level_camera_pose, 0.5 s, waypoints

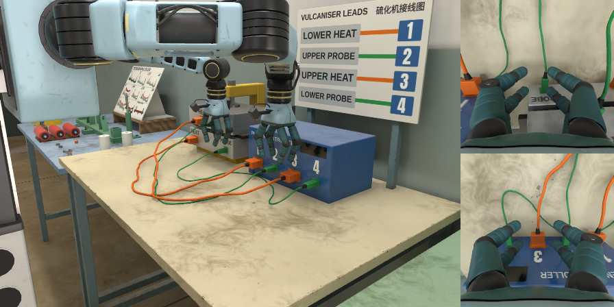R 114 261 910, -3 100 -2, -59 0 80, 48, tips 19 -32 131, 19 32 131, -19 33 131, -19 -32 131. L -50 277 1159, -4 100 6, -59 -7 81, 29, tips 19 23 131, 19 -23 131, -19 -22 131, -19 22 131. Base. Camera 375, 0 27 96, 100 1 0
R529565478497600498441500580048t500500500i500500500m500500500r500500500 L487569540496600506441493581029t500500500i500500500m500500500r500500500 B500500500

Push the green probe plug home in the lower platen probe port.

R528565478498600498441500580049m500501500 L487566539496600505441493581029
